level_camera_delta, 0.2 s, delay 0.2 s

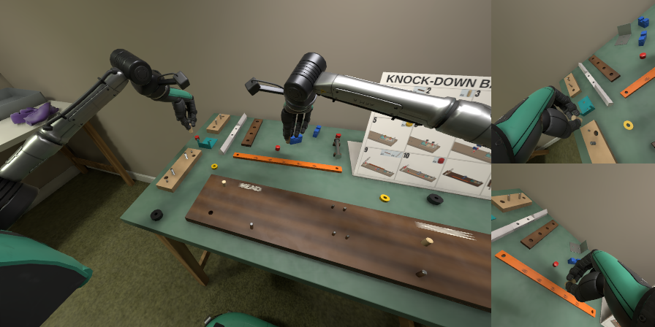R 112 309 443, 0 100 0, 23 0 97, 3, tips 15 38 124, 21 54 125, 4 58 125, -12 51 122, -28 54 109. L -193 293 496, 0 100 0, -32 0 -95, 5, tips 15 -37 124, 21 -56 125, 4 -57 125, -12 -51 121, -28 -53 109. Base. Head 18 36. Camera 434, -3 69 72, 100 4 0

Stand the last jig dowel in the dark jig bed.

R500500500500500500497t500502499i500499500m500497499r500500500l500500500 L500499499500500500496t500497499i500500500m501502499r500500500l500500500 B425439500
